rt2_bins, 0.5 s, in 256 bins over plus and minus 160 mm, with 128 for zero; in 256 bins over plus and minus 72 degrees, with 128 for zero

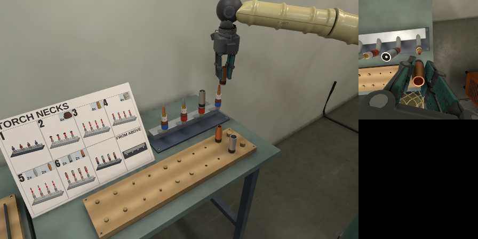R 817 -128 222, -1 0 -100, -27 -96 0, 22. Camera 108 443 643, 72 -38 -58, -48 -88 -2

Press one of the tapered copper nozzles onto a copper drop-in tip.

0 144 126 122 128 128 132 233
